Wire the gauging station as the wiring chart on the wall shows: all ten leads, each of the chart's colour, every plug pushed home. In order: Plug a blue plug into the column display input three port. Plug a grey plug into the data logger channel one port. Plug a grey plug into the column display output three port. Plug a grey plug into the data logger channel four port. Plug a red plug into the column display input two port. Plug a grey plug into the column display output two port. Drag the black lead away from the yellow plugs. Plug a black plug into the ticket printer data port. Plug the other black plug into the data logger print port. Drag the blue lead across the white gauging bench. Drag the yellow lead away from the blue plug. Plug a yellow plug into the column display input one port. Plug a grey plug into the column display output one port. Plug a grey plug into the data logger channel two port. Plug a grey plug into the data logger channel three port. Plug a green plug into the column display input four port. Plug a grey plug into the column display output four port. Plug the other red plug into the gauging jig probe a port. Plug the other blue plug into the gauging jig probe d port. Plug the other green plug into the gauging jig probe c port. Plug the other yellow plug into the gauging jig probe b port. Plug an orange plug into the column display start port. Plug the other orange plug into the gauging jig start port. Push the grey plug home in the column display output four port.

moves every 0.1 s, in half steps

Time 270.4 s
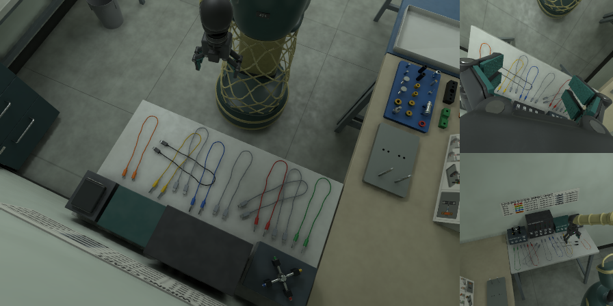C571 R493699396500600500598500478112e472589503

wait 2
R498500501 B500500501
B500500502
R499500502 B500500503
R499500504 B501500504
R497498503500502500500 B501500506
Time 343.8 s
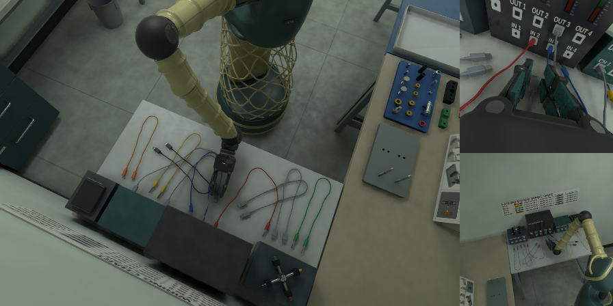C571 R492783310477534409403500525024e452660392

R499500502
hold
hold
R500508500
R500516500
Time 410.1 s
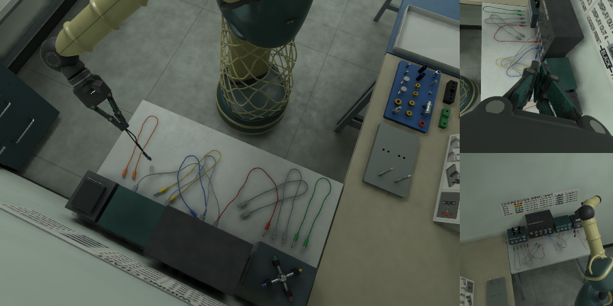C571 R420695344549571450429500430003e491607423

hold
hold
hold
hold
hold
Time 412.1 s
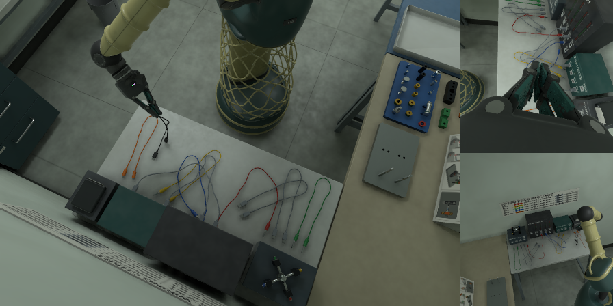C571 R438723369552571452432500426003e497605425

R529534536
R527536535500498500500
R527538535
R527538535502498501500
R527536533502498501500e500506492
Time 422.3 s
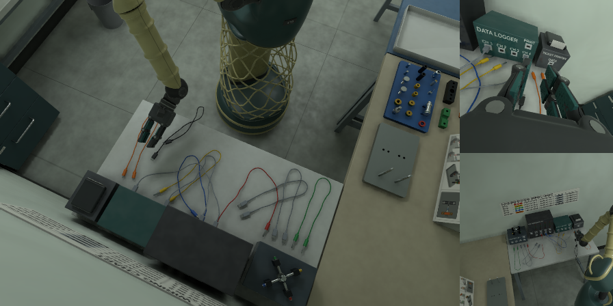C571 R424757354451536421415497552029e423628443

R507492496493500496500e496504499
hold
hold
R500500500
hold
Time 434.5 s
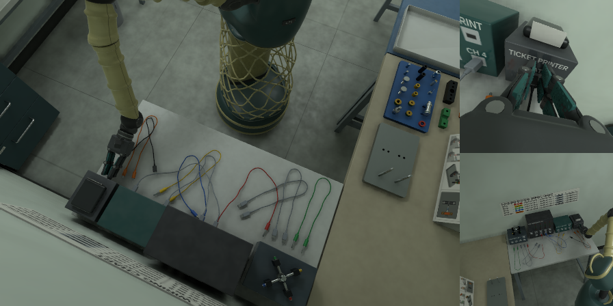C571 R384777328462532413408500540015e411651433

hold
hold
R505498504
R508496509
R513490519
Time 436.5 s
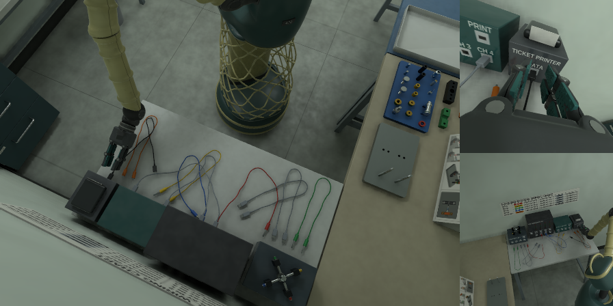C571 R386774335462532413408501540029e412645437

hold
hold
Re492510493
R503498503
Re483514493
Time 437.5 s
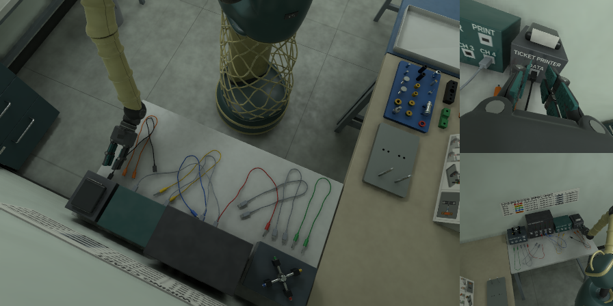C571 R387773336462531413408500540029e409644434

Re479506494
Re481502494
Re481502494
Re480502496
Re480500498
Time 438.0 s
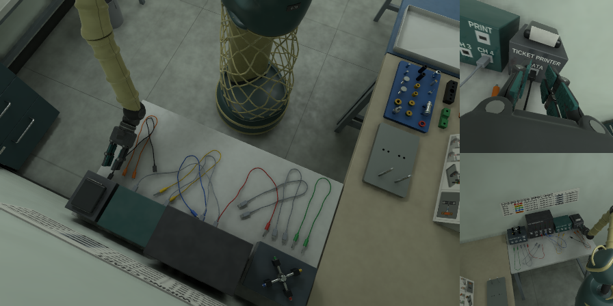C571 R386774335462532413408500540029e404644433

Re480502498
Re479504500
Re478508504
Re478510504
Re477514506
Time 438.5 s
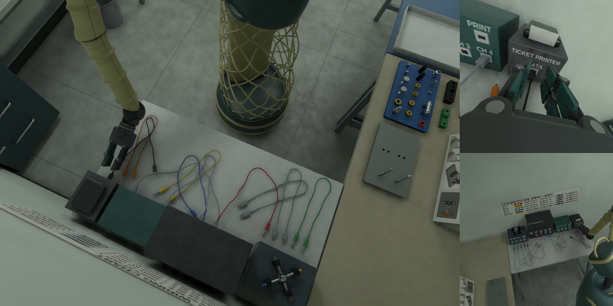C571 R386774335462532413409500540029e399644433

Re476516509
Re475522513
Re474524515
Re476526516
Re476528518
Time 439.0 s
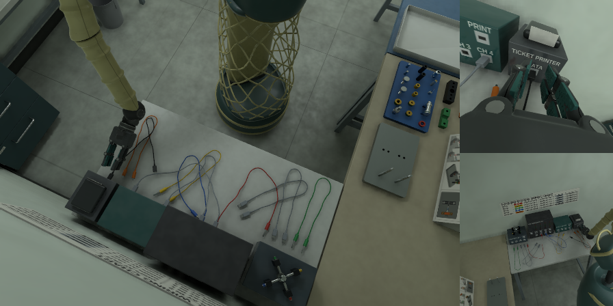C571 R386774335462532413409500540029e395643435

R508496502e478532518
Re477532520
hold
Re482532519
hold
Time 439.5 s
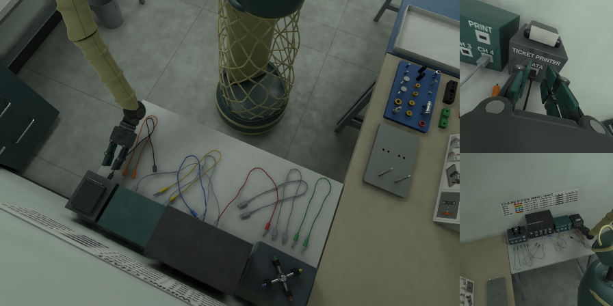C571 R386773336462532413409500540029e392644436

R504494499e481536521
hold
hold
hold
hold
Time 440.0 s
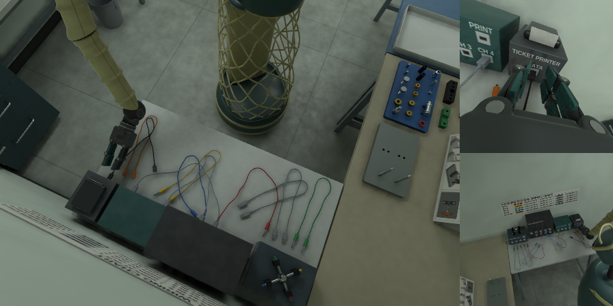C571 R386773335462532413408500540029e391644437

hold
R521488515500496500500
R535480528500490500500
R552482522500482500500
R561492512502474501500
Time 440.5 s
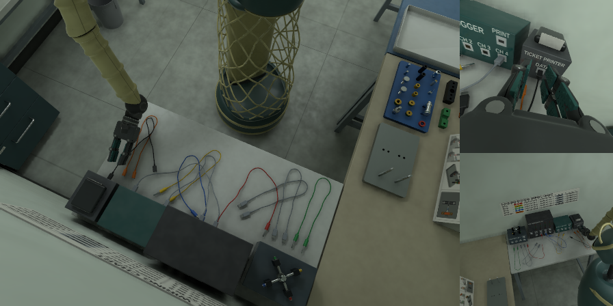C571 R394770340470532410405500531029e394638435

R563496507502472501500
R560498504500472500500
R555502504500472500500
R553502506500474500500
R549502504501476498500
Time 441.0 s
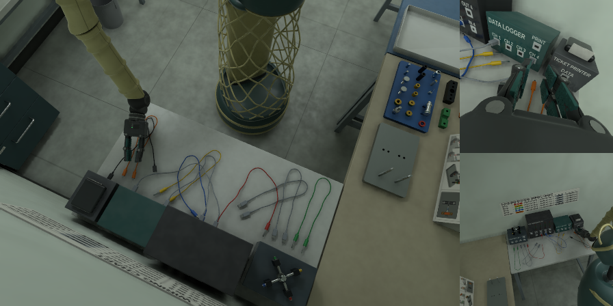C571 R409770341493533406400499507029e395636434

R545502503502476499500
R543502503502478501500
R539502502500480500500
R535506500501480498500
R528508498501482498500
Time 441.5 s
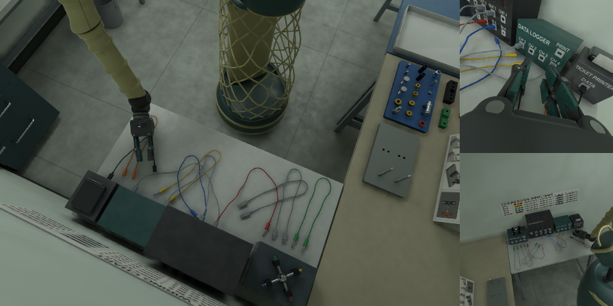C571 R420770342511534407401500488029e395636433

R520514496501488498500
R516522495500494500500
R509526490
R504528489500498500500
R501524490
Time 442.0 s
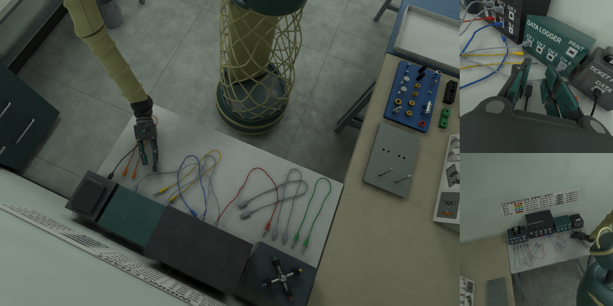C571 R423776340515534407401500484029e392645436

R499522491
hold
hold
hold
hold
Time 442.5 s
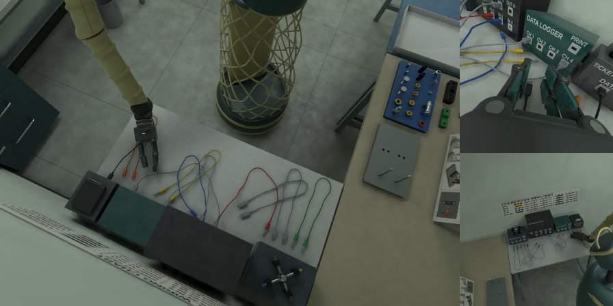C571 R423778339515534407401500484029e390649438

hold
hold
hold
R510494503
R511492504
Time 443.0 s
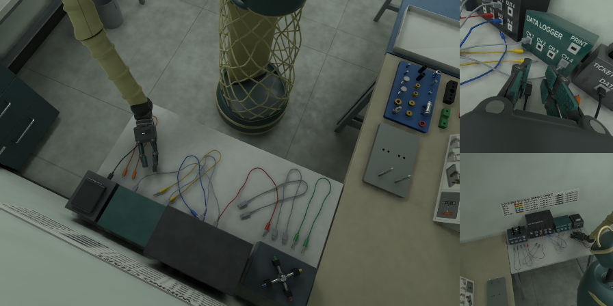C571 R423778339515534407401500484029e391648438

R511492504
hold
hold
hold
R506508502
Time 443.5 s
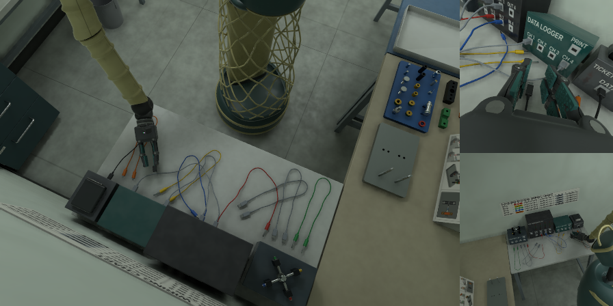C571 R423778339515534407401500484029e391646437

R506520502500502500500
R506526502
R506526502
R504522501
R502520501500502500500
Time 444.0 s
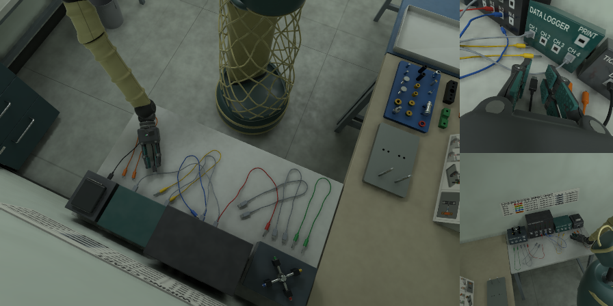C571 R424784339514534407401500485029e388656442

R502516499
R504512501
hold
hold
R502500499500500500478
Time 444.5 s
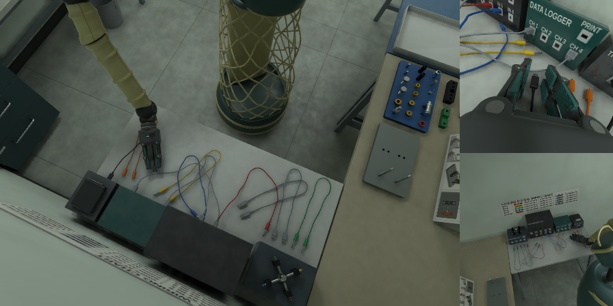C571 R424786339513534407401500486029e386661445

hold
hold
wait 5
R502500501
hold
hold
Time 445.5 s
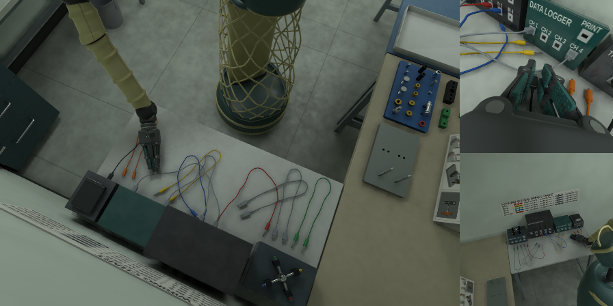C571 R424786339513534407401500486015e386661445

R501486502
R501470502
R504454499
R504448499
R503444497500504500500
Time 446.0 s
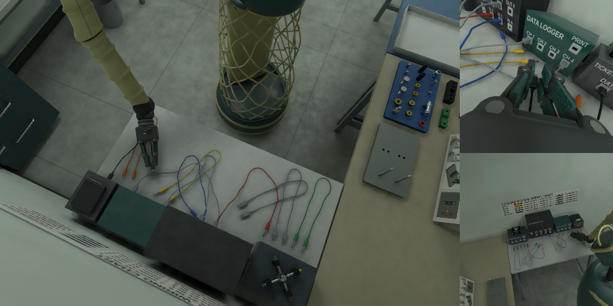C571 R424777339513535407401500486016e391647437

R500448494498510499500
R497462489498518501500
R493478483498526501500
R489486480498530499500
R485488481498530499500
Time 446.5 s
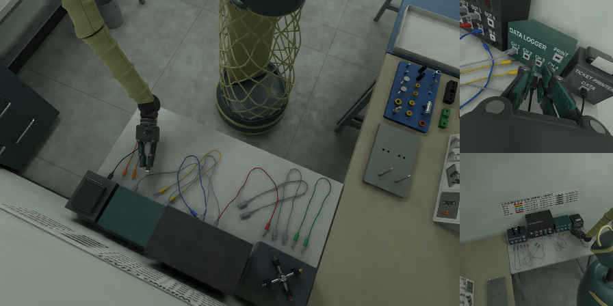C571 R421769335494533406400500506015e394640434

R485492481498528499500
R486494483499526502500
R486494485499524502500
R485494487500522500500
R486494485498522499500
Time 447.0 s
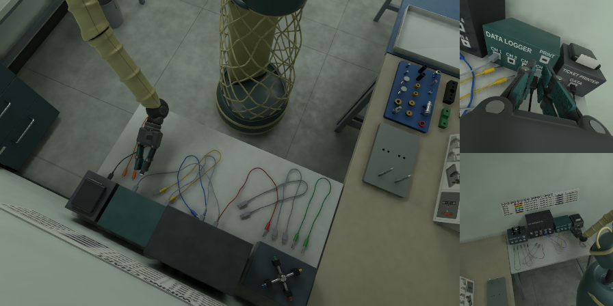C571 R418766330473533409404500529015e392647436

R488494486498520499500
R488498484500516500500
R487498481500514500500
R486498477
R486498477e484550533
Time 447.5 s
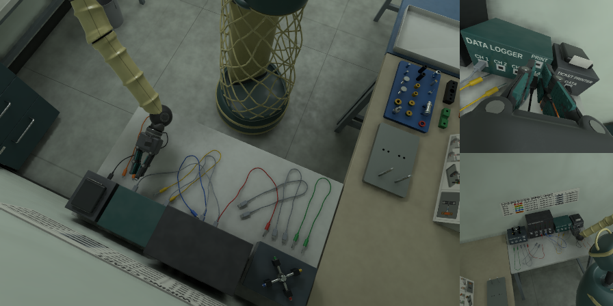C571 R415765325462532413408500540015e388659442

R487500475e480564546
R490500478498500499500e480580552
R493498481
R498496485
R502496488
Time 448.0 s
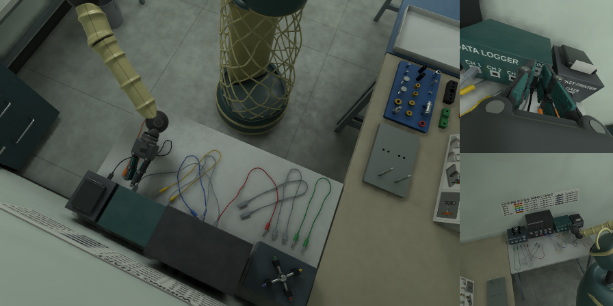C571 R412765319462532413409500541015e384675453

R502496492
hold
hold
hold
hold
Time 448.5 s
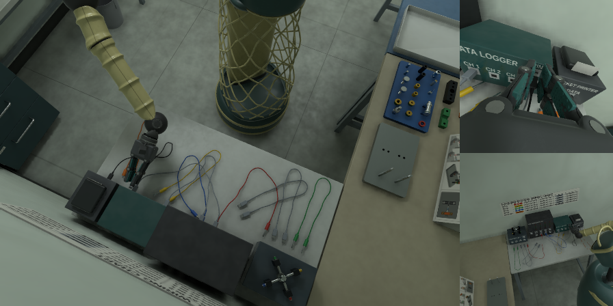C571 R411766318462532413408500540015e384676453

hold
R508492507
R508492507
hold
hold
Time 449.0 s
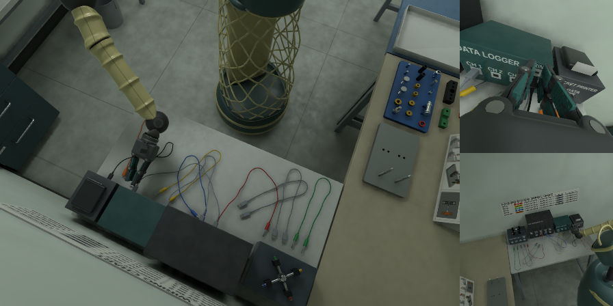C571 R412765319462532413409500540015e384674452

hold
hold
R500498500505500497500
R497496497512500495500e509452471
R495496496514502494500
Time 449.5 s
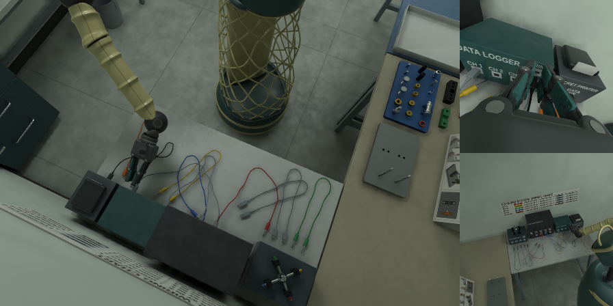C571 R412764318463537415408500540015e385668448

R495494496515502492500
R496496499515502492500
R499492498514502496500
R500498500512502495500
R498498499509500497500
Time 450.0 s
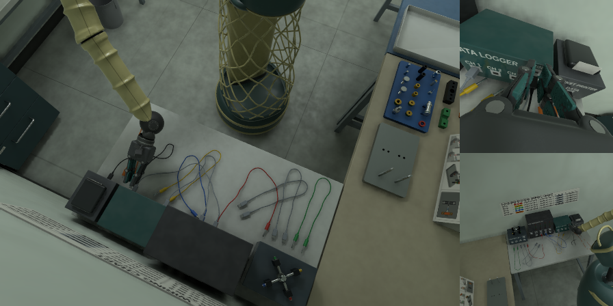C571 R411764317464548420409500542015e390651438

R498498499505500497500
hold
hold
hold
hold
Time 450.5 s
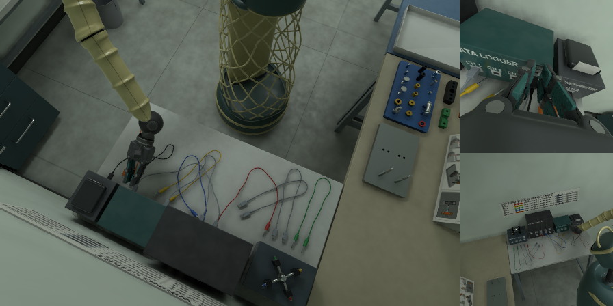C571 R411763317464550421409500542015e391649437

hold
R498504499
R496506499
R494506498
R496502499
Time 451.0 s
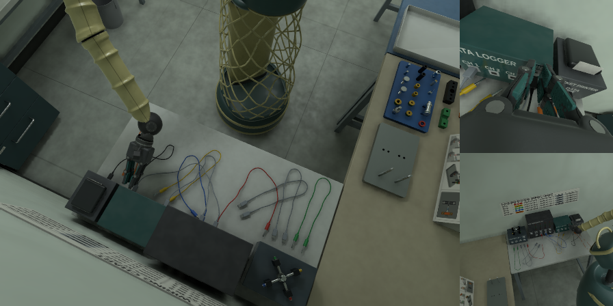C571 R410765317464550421409500542015e390651438

R499502502
R501500502
hold
hold
hold
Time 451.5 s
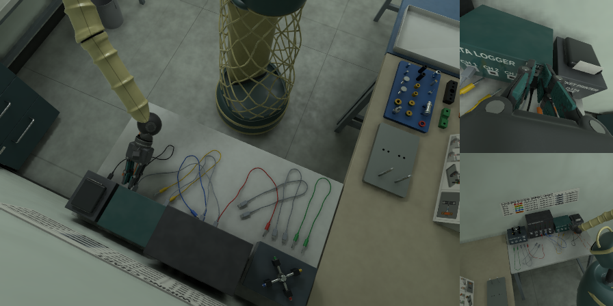C571 R409765317464550421409500542015e390651438

R506496502
R508494500
R508494500
hold
R505496504
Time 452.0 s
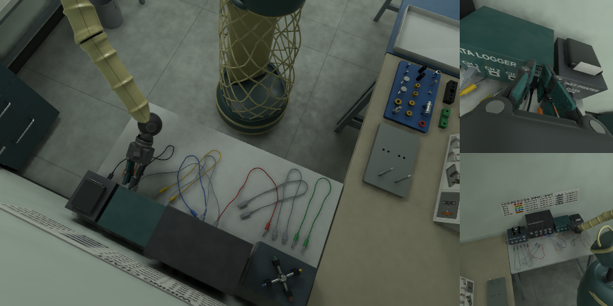C571 R410765316464550421409500542015e390650438

hold
hold
hold
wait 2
R505496504
R507494504
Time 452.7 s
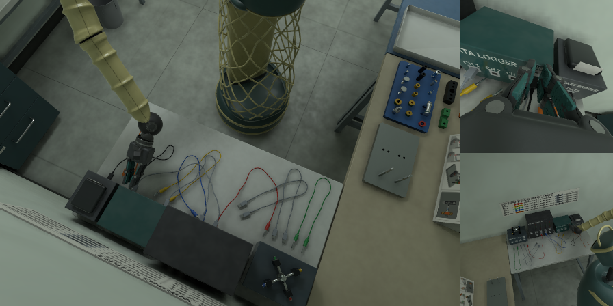C571 R411764317464550421409500542015e391649438

hold
R504498501
hold
hold
R500500500
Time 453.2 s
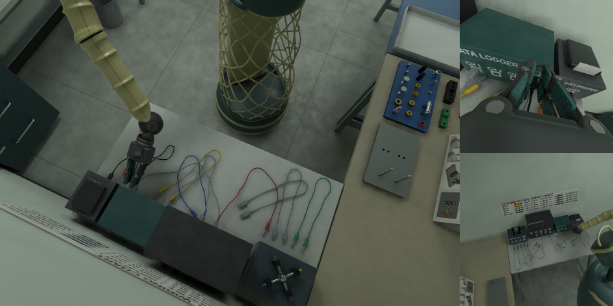C571 R411763317464550421409500542015e391649437

hold
R498502499
R498502499
hold
R499502502
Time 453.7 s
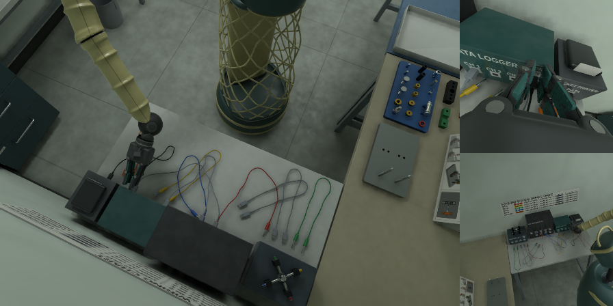C571 R411764316464550421409500542015e390650438

hold
R501500502
hold
R501500502
R499502502
R500500500
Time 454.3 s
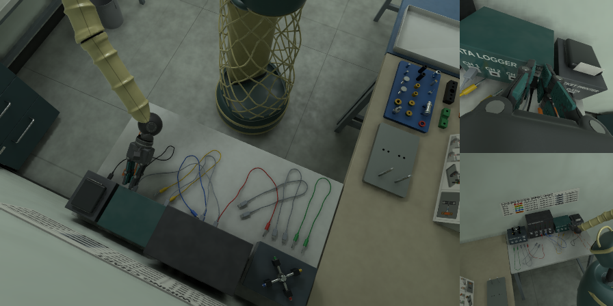C571 R410764316464550421409500542015e390651438

R499498498
R499498496
R499498496
R501498496
hold
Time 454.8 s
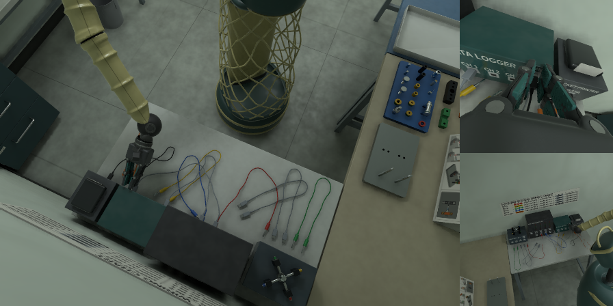C571 R410764315464550422409500542015e390651438

hold
R498498493
R495498488
R494498486
R492498485e497520503
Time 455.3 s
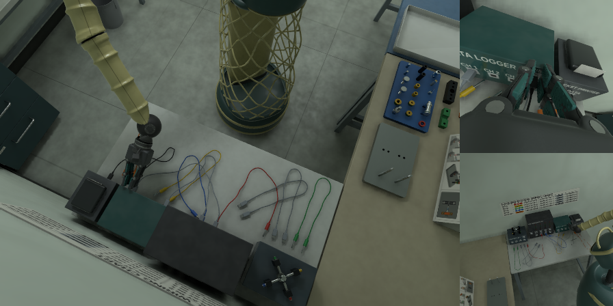C571 R410764315464551422409500542015e390652438

R492498485
hold
hold
R497498497
R498500499
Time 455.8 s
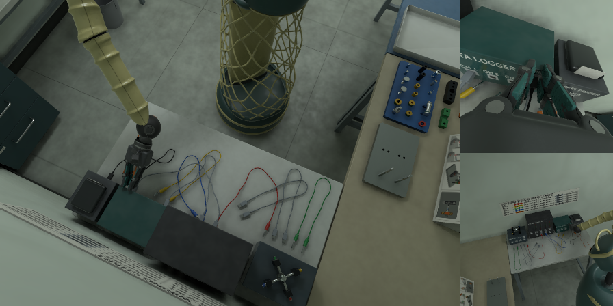C571 R409764314464551422409500542015e390654438

R501498502
R503498505
R505498506
R505498506
hold
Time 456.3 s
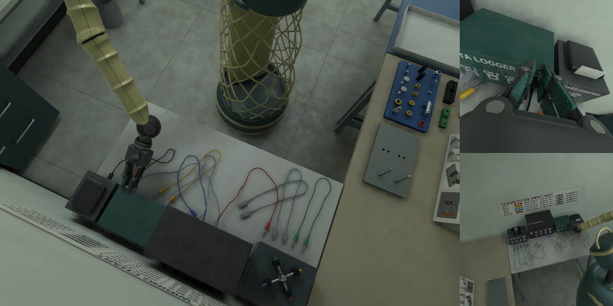C571 R409764314464550421409501541015e390654439

hold
R505498506502500501514
hold
hold
hold
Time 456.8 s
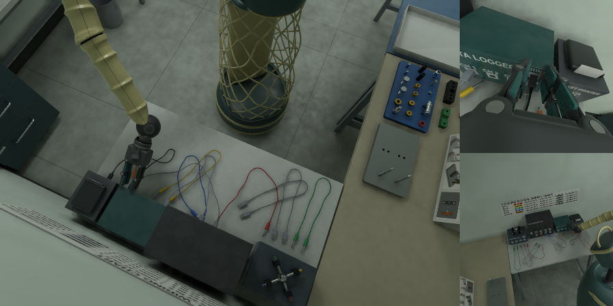C571 R409765314464550421409500541029e390653439

R508492509
R513488519
R518480531
R523472541
R521476536
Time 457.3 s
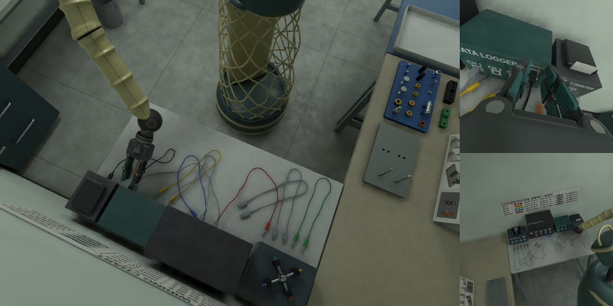C571 R411761320465550421409501541029e392643437

R513488519
hold
hold
R502500501
hold
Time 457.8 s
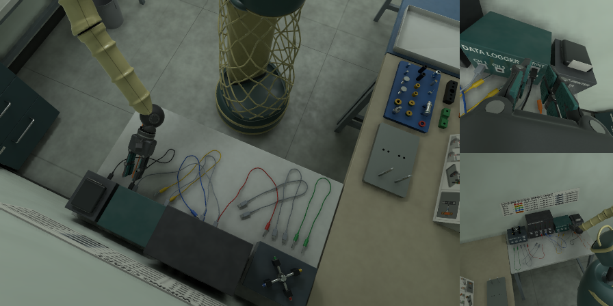C571 R413759322464550421409500541029e393640437

hold
R496506499
hold
hold
hold
